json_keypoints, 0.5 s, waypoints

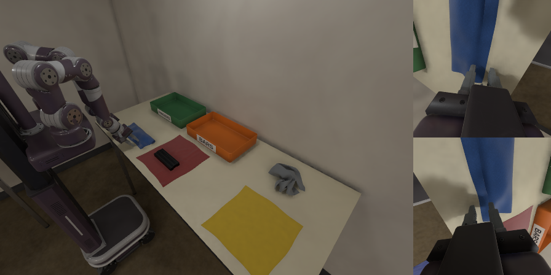R 316 -87 31, 46 0 -89, 89 0 46, 30. L 313 81 31, 46 0 -89, -89 0 -46, 30. Base. Camera 28 -1043 760, 53 58 -62, 72 -69 -3
{"right": {"points": [261.2, -87.6, 137.6, 294.2, -87.3, 19.5, 338.7, -87.2, 42.7]}, "left": {"points": [258.5, 81.3, 137.9, 291.2, 81.3, 19.7, 335.8, 81.3, 42.7]}, "base": [0.0, 0.0, 0.000]}

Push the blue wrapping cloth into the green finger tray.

{"right": {"points": [270.0, -99.9, 182.2, 283.4, -99.7, 60.0, 333.7, -99.6, 77.0]}, "left": {"points": [272.7, 74.1, 178.8, 278.7, 74.4, 53.9, 344.9, 74.3, 76.8]}, "base": [0.1, 0.2, 0.000]}
